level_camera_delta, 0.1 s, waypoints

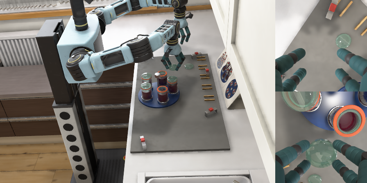R 97 938 1471, 1 100 1, -91 1 42, 34, tips 19 -25 131, 19 26 131, -19 26 131, -19 -26 131. L 155 901 1686, 0 100 0, 57 0 -82, 48, tips 19 32 131, 19 -32 131, -19 -33 131, -19 32 131. Base. Camera 1064, -6 59 80, 100 9 0

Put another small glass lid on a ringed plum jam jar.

R489479419499500501486t500504499i500494499m500493498r500507499 L500500500501500500501t500500500i500499500m500499500r500501500 B500500500
